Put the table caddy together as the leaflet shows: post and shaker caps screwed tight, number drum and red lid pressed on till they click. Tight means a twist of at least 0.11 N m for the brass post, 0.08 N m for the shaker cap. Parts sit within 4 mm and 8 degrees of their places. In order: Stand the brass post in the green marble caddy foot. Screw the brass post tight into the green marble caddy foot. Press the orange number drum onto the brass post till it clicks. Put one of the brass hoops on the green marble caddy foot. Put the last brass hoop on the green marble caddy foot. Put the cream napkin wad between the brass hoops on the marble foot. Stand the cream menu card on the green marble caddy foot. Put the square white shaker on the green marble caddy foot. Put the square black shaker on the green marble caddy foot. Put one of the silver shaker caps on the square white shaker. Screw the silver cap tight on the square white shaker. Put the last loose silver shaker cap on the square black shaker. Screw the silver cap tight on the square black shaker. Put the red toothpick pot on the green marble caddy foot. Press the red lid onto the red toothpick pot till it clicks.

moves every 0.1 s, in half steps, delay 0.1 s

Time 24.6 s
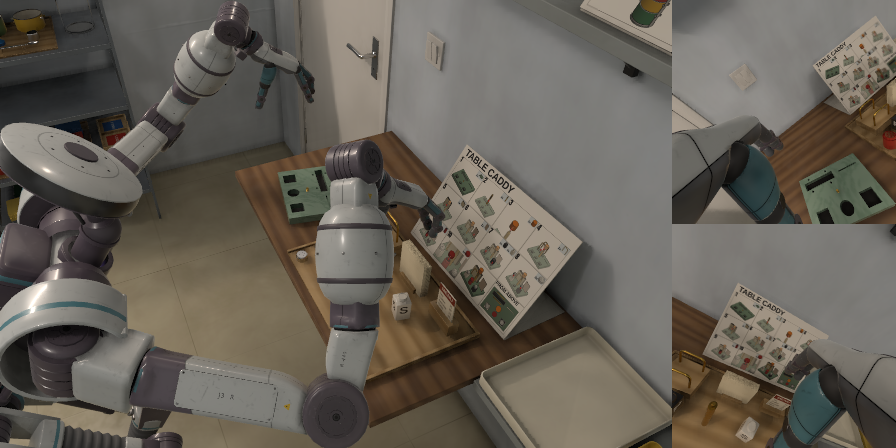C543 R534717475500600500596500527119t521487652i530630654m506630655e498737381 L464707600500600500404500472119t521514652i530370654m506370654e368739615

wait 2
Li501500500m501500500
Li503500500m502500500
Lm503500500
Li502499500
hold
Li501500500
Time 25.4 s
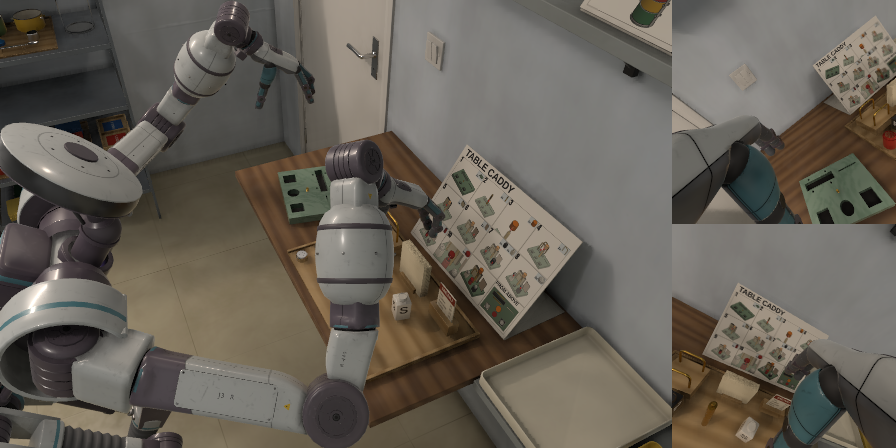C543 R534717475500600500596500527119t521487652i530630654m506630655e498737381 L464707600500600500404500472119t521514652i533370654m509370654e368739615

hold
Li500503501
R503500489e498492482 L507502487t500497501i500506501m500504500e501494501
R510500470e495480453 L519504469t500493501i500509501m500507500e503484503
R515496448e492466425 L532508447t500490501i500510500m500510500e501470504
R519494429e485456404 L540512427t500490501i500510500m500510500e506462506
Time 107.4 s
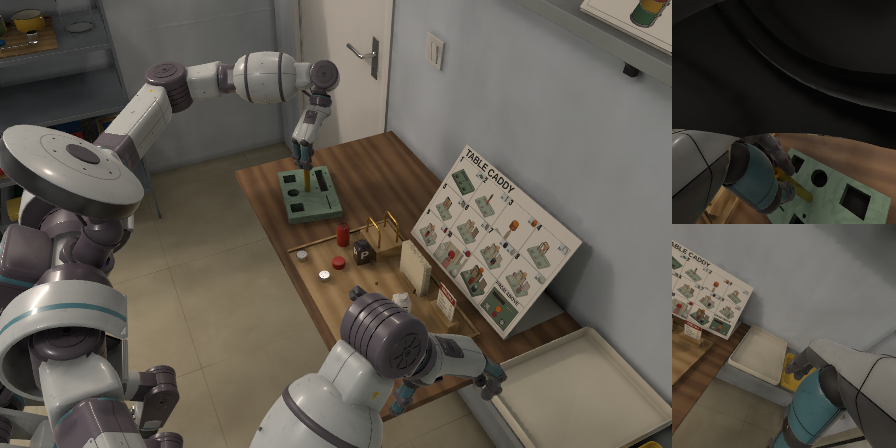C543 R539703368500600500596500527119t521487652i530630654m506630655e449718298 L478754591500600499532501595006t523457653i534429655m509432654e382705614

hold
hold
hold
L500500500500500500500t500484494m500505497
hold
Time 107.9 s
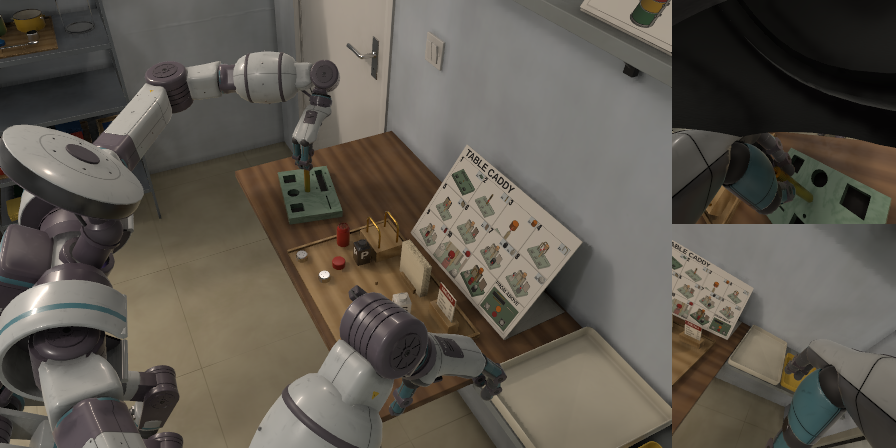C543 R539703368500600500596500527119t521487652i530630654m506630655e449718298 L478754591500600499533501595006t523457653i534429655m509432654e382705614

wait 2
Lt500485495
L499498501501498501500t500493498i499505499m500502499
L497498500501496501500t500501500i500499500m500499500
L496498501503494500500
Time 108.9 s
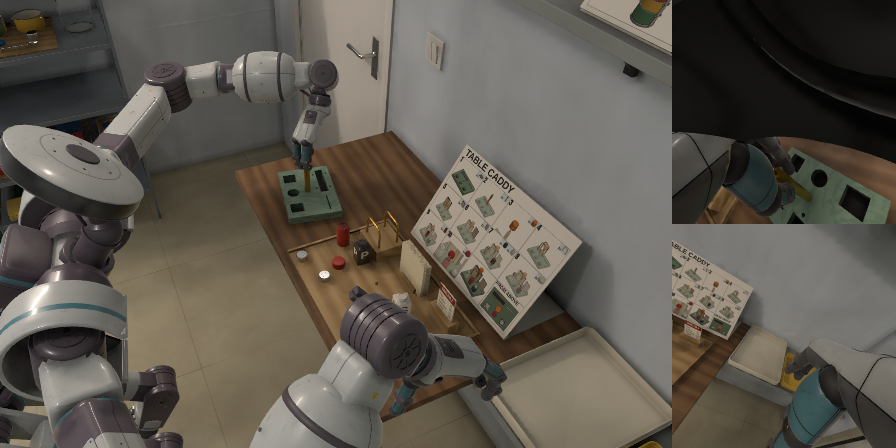C543 R539703368500600500596500527119t521487652i530630654m506630655e449718298 L478754592500600500527500596011t522459653i534427655m509429654e380705615

L497502500500452500500t500509500i500488499m500487499
L496502501499430499500t499507500i500491499m500485499e428506516
L496498501499412499500i500496500m500492501
L497496500500402497500t499500500m500499501
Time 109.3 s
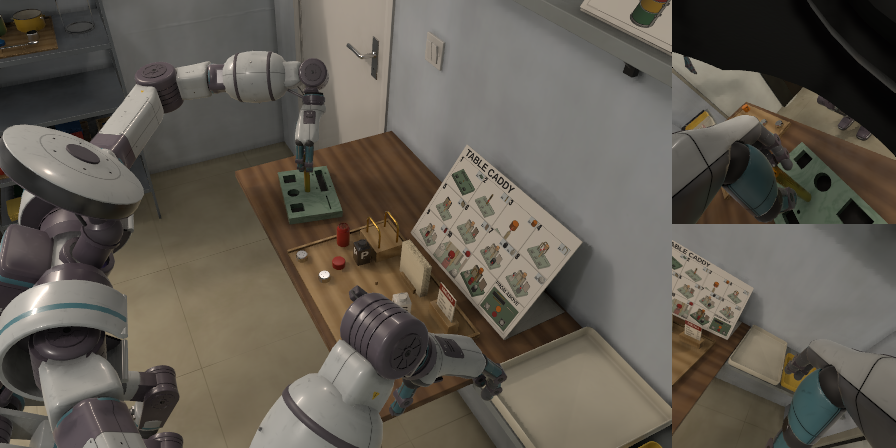C543 R539703368500600500596500527119t521487652i530630654m506630655e449718298 L478754592499600500487499599031t522467653i534417654m509416653e367707617

L497498500500398497500
L500498500499402496500m500502500
L499498499499412496500
L500498497500418497500
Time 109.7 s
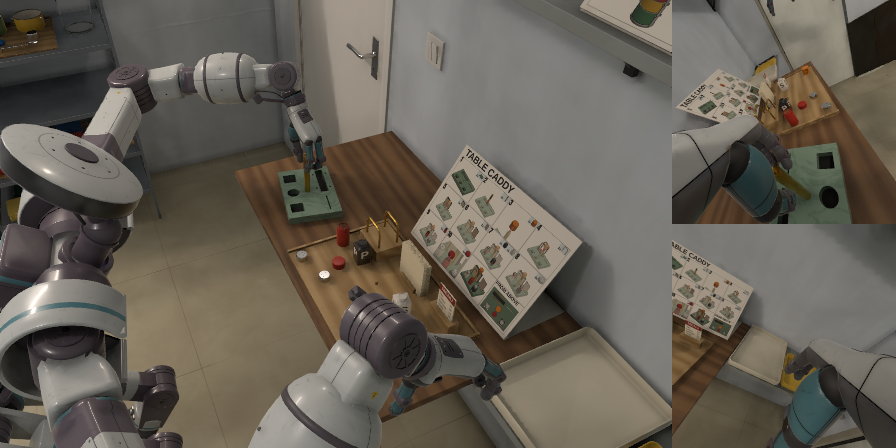C543 R539703368500600500596500527119t521487652i530630654m506630655e449718298 L478754592498600500430498571030t521467653i534417655m509417654e352710618

L500500497501422496500
L500500497501424496500
Re501500499 L499500499500424497500e475498497
L499500499500424497500
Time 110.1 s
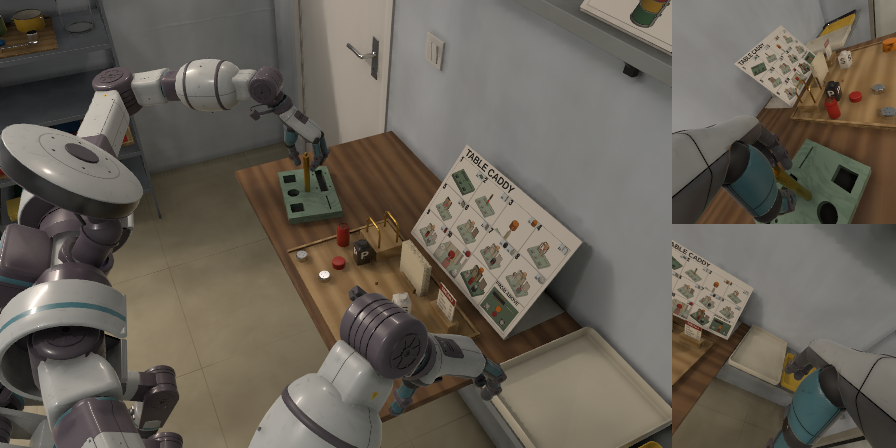C543 R539703368500600500596500527119t521487652i530630654m506630655e449718298 L477754591499600500401499514029t521467653i534417655m509417654e342711618

L500496497503418497500
L500496497503416497500
L503498497503416500500
L503500497501410501500
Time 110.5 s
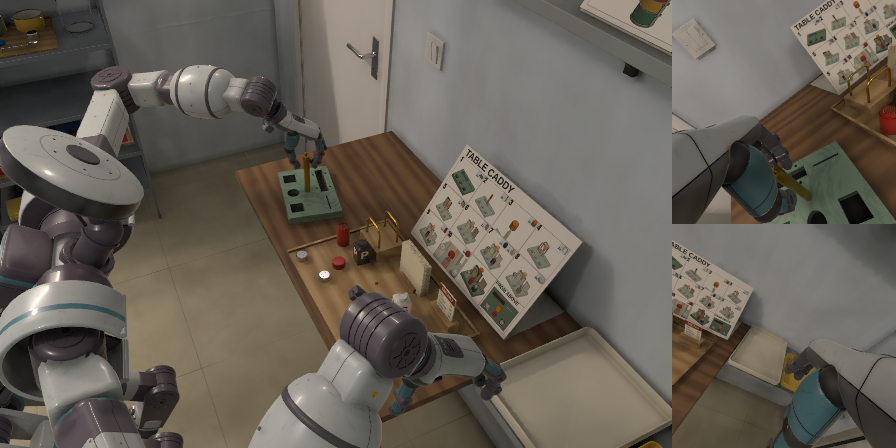C543 R539703368500600500596500527119t521487652i530630654m506630655e449718298 L477754591500600499410500456029t521467653i534417655m509417654e346709618

L504500499503404500500
L503500500504400501500
L504498499503400503500e612466489
L503498497503408503500
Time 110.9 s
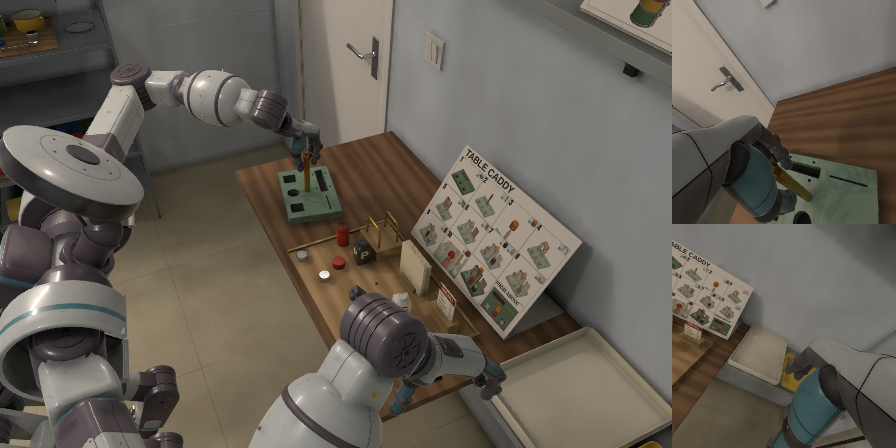C543 R539703368500600500596500527119t521487652i530630654m506630655e449718298 L478754591501600499461499408029t521467653i534417655m509417654e365704617

L504498499503422503500e590472482
L501502499503448503500
L500500500503476503500
hold
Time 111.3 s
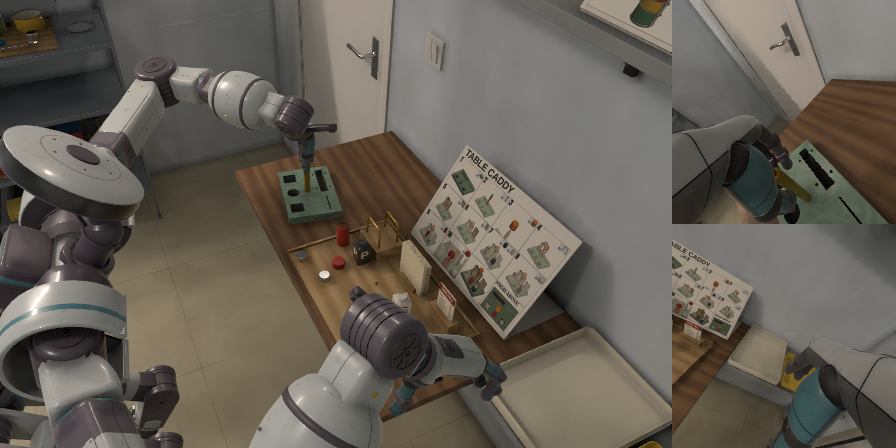C543 R539704368500600500596500527119t521487652i530630654m506630655e449718298 L478754591501600500509499400029t521467653i534417655m509417654e378701615

hold
hold
L503500500501502501500t500498500i500504500m500503500
Lt500496500i500505500m500505500
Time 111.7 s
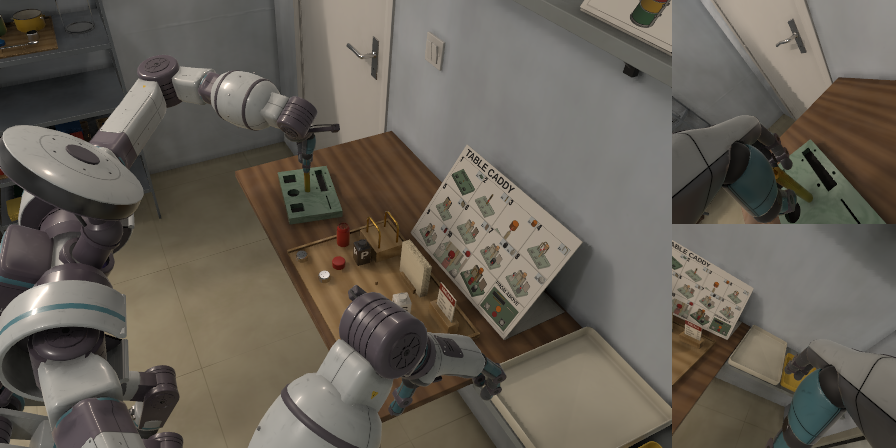C543 R539703368500600500596500527119t521487652i530630654m506630655e449718298 L478754591500600500509500400029t521467653i534417655m509417654e378701615

L500500500500502500500i500506500
L499500501500504500500t500497500i500506500m500505500
L499498501500504500500t500497500i500506500m500505500
L499498499500504500500i500506500m500505500
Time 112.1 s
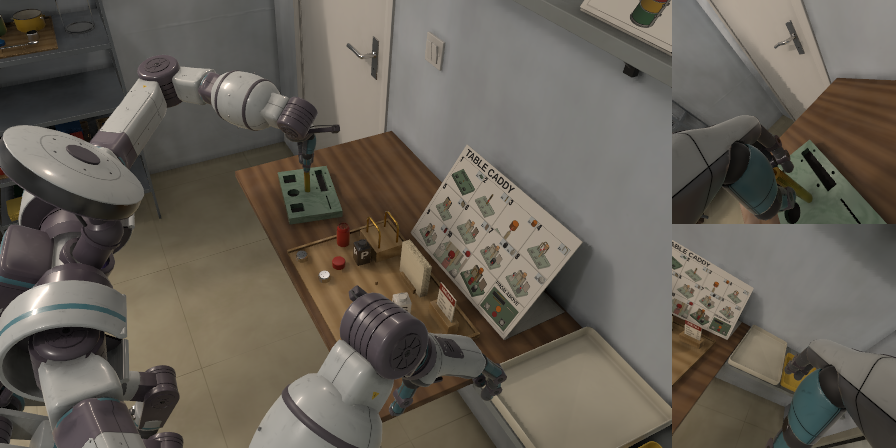C543 R539703368500600500596500527119t521487652i530630654m506630655e449718298 L478754591500600500507501400018t521462653i534425655m509424654e378701615

L499500499500504500500t500497501i500506500m500505500
L500500500500506500500t500497501i499506500m500505500
L500500500499512499500t500496500i499501499m500505500
L499500499499520499500t500499500m500502500
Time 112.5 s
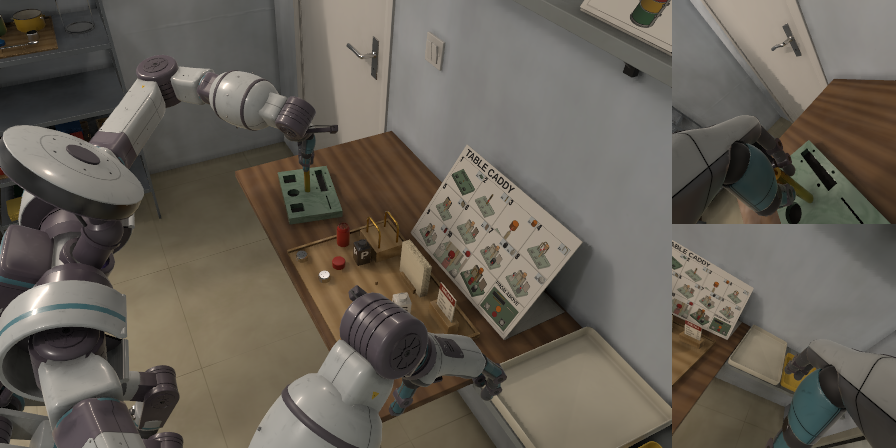C543 R539703368500600500596500527119t521487652i530630654m506630655e449718298 L478753591500600500503501400010t521460654i534430656m509429655e376701615

L499500499500536500500t501492498i499506498m500502498
L500500500500556500500t501487496i498510497m500505497e444506509
L500500500499578499500t501481494i498513496m499507496
L497500500499594499500m499508496
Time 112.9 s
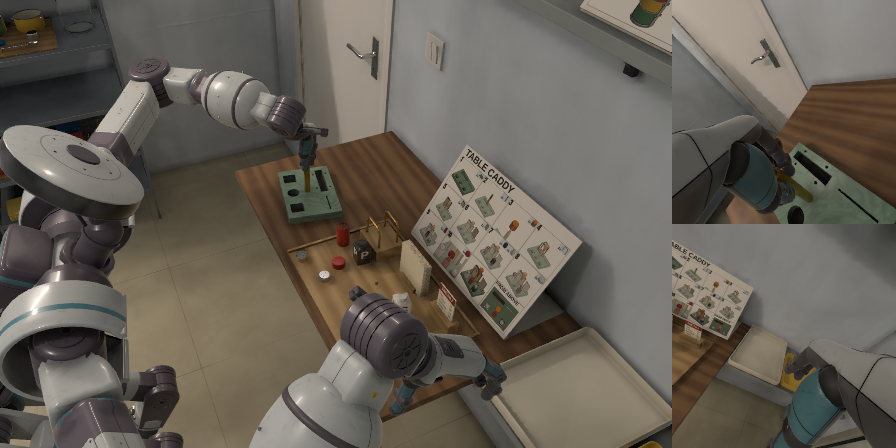C543 R539703368500600500596500527119t521487652i530630654m506630655e449718298 L478754591499600500477500403008t522458653i534430655m509430654e369702617

L496500501499598499500
L497500500499596499500i497510497
L499500501497590497500m500507497
L499500501497586497500
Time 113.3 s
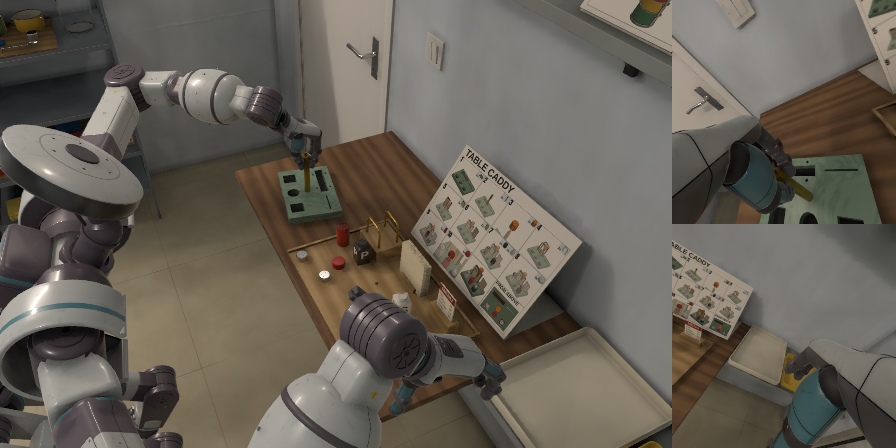C543 R539703368500600500596500527119t521487652i530630654m506630655e448718298 L478754591498600501415499447006t521457653i534431655m508431654e347710618

L497502503497582497500
Re501500499 L499502501496580499500e476502499
L500502500497578500500
L501502501497576500500
